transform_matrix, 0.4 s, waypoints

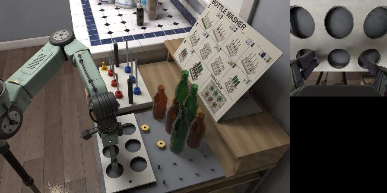R 543 -69 823, 0 0 -100, 0 -100 0, 120. Base. Camera 526 -566 1582, 20 68 -70, 96 -27 1
matrix: 1.000 0.000 -0.004 0.543 0.000 -1.000 -0.001 -0.069 -0.004 0.001 -1.000 0.823; gripper: 0.120
base: 0.000 0.000 0.000

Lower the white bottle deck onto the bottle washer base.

matrix: 1.000 0.001 -0.002 0.543 0.001 -1.000 -0.001 -0.069 -0.002 0.001 -1.000 0.823; gripper: 0.080
